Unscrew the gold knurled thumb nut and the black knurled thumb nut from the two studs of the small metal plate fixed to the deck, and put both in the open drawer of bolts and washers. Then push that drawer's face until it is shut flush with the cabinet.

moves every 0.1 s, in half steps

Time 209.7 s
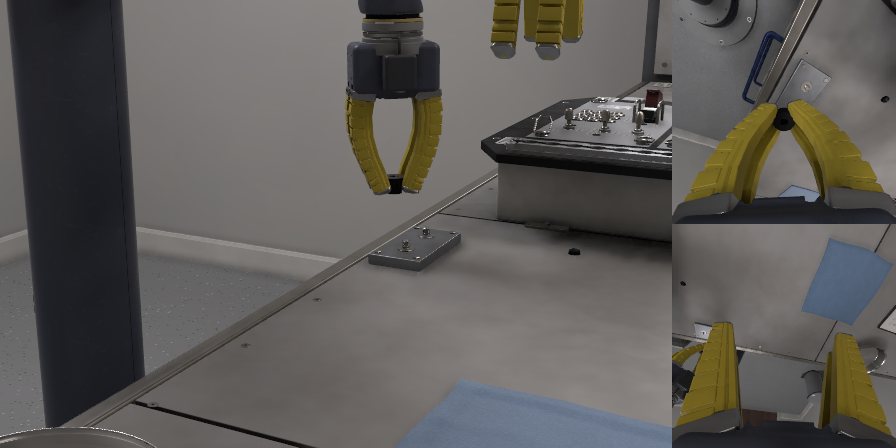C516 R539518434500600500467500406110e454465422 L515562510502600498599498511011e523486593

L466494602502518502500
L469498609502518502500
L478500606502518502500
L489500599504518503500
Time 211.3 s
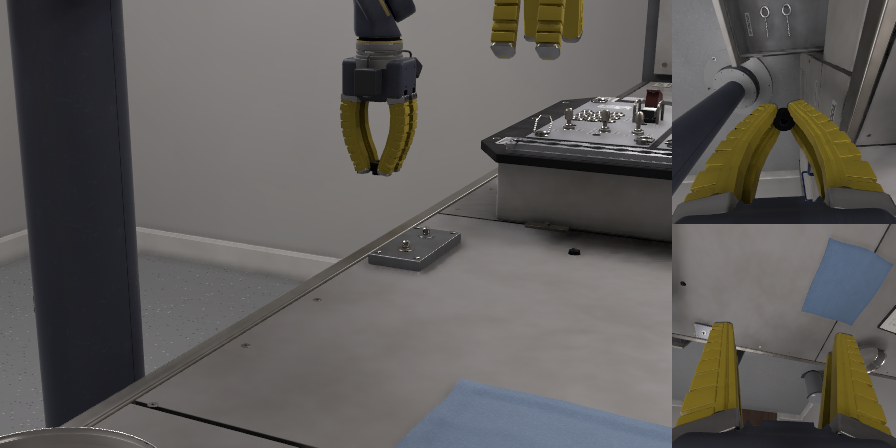C516 R539518434500600500467500406110e454465422 L516576587500600499589500454011e534484663

L508534582502518500500e485496569
L512534579500516500500e484496564
L518534580500512500500e479498568
L524536583500508500500e475500571
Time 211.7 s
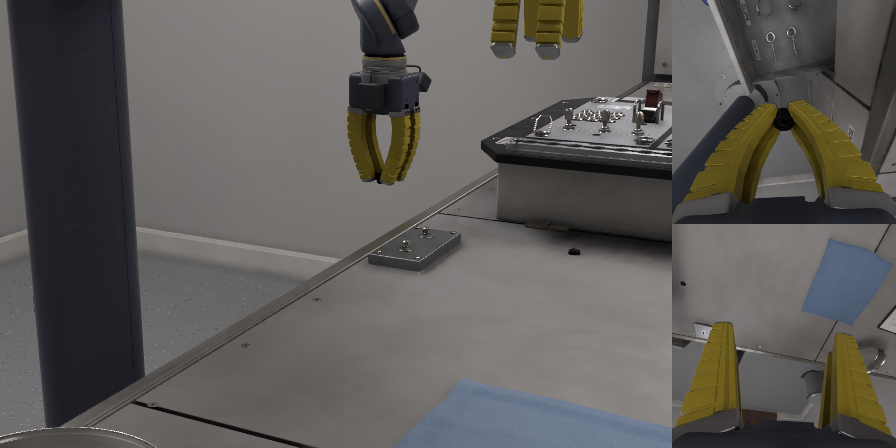C516 R539518434500600500467500406110e454465422 L518583603500600500584500445011e530483677

L530540583500506500500e474500567
L538542581500506500500
L542542581502508498500
L544542580500508498500
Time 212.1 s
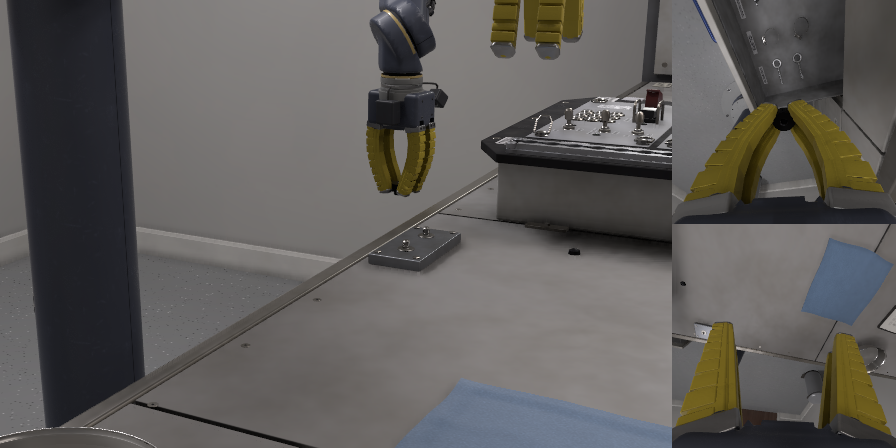C516 R539518434500600500467500406110e454465422 L526591620500600500581500441011e525484690

L545546578500506500500e475504545
L547548578500506500500e478506535
L548550572500506498500e482510526
L547552564500506498500
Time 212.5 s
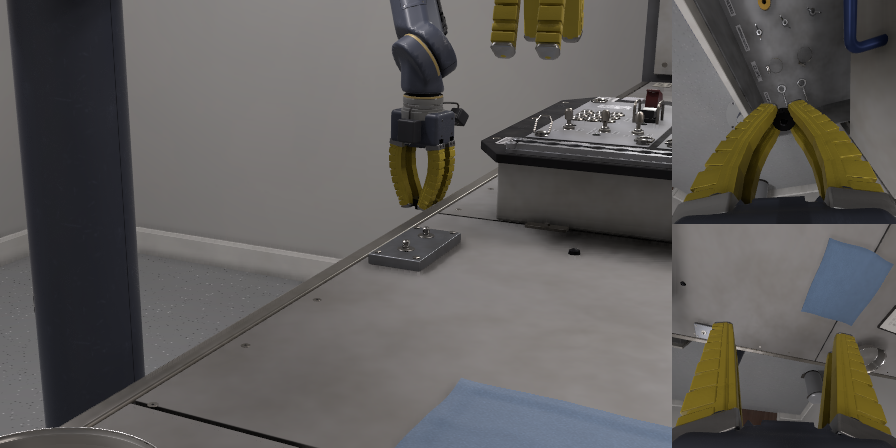C516 R539518434500600500467500406110e454465422 L536602636500600500578500437011e520485698

L542554557500508498500
L537556550500508500500
L530558541500506500500
L523562532500506498500
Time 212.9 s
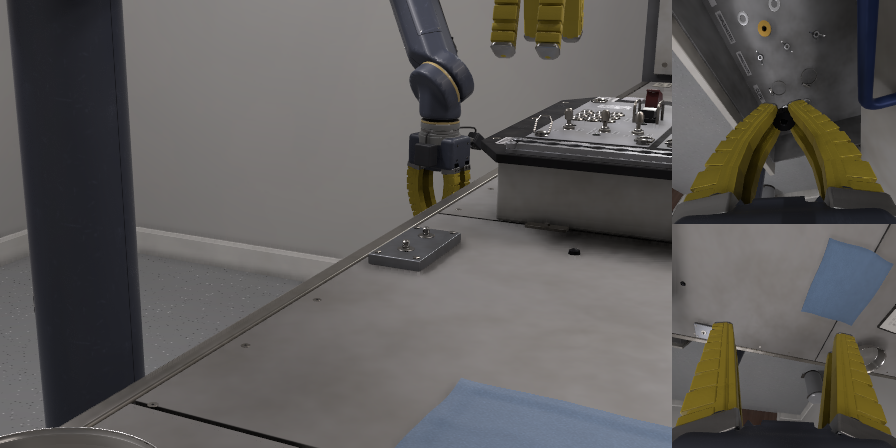C516 R539518434500600499467499406110e454465422 L543614645499600500575500433011e518491699

L517568523e497540481
L511574518500502498500
L508578513
L506580513
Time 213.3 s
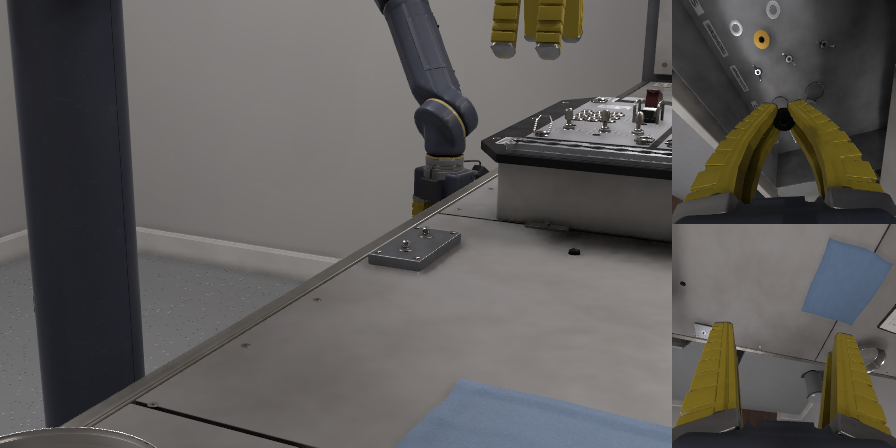C516 R539518434500600499467499406110e454465422 L546629649499600500574500432011e517501694

L506578511
L505576509
L503568505
L504560503
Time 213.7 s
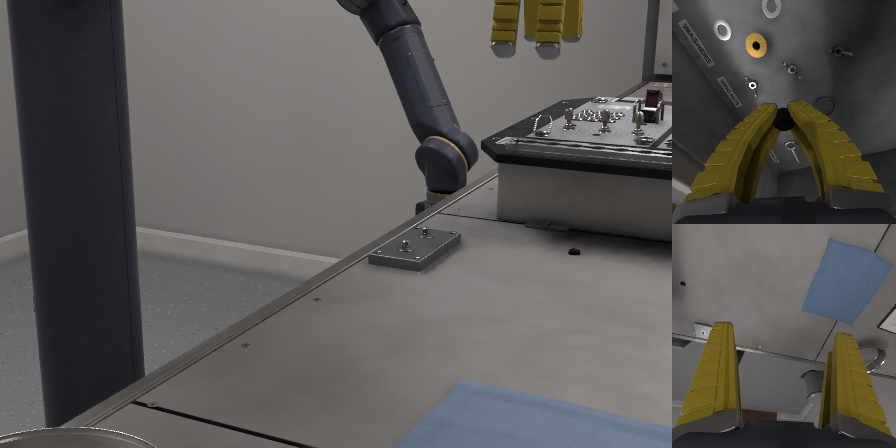C516 R539518434500600499467499406110e454465422 L547645650499600500574500432011e513513687

L504550501
L502542500
L502528500
L500518500
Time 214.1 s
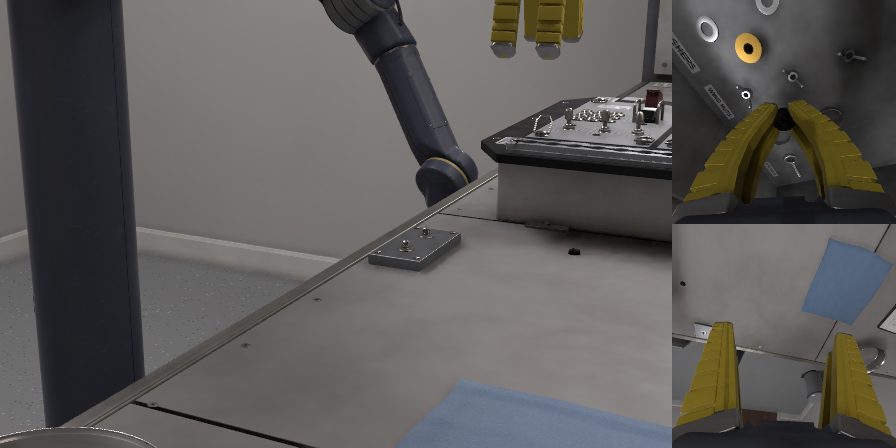C516 R539518434500600499467499406110e454465422 L547652651500600500574500432011e511521682

hold
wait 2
L500500500
hold
L500504500
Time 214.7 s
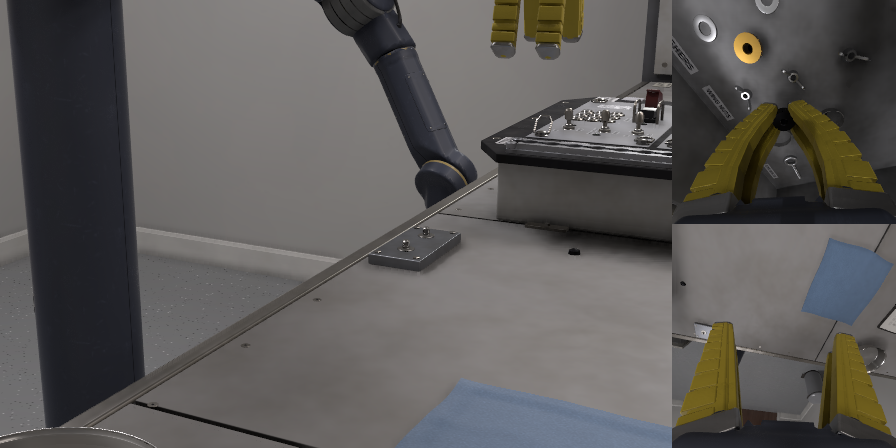C516 R539518434500600500467499406110e454465422 L547653651500600500574500432011e510522681

L500508502
L498512502
L498512500
L498512500
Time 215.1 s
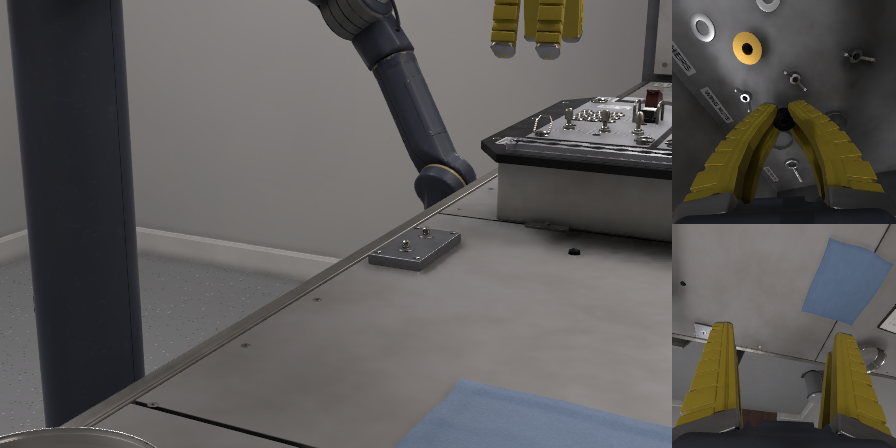C516 R539518434500600499467499406110e454465422 L547655651500600500574500432011e509524680

L496512499
L496512499
L500510500
L502508500
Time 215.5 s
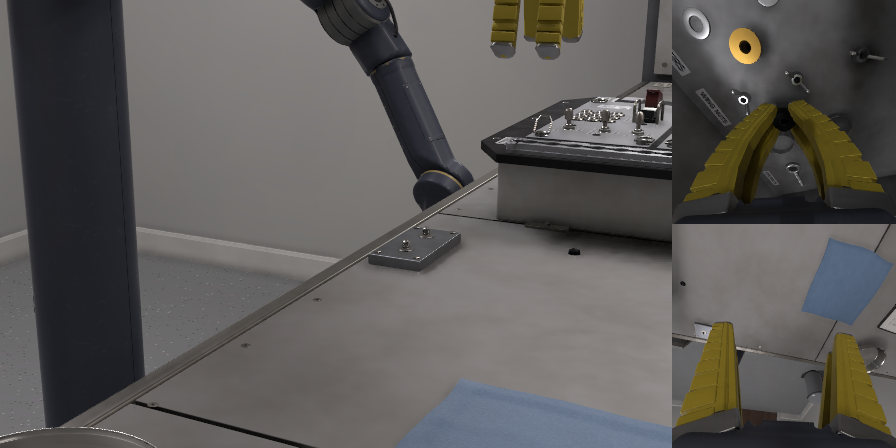C516 R539518434500600499467499406110e454465422 L546657651500600500574500432011e508526678

L500506500
L498506500
hold
L500504500
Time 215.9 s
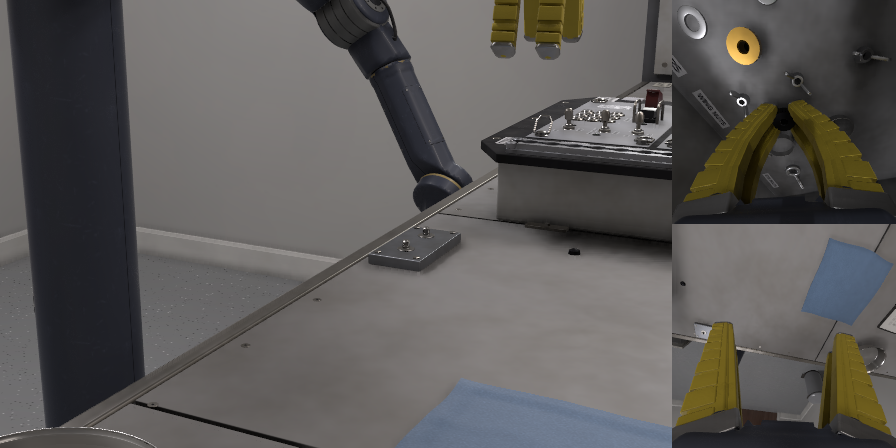C516 R539518434500600499467499406110e454465422 L546659651500600500574500432011e508527677

L500504500
L500500500
hold
hold
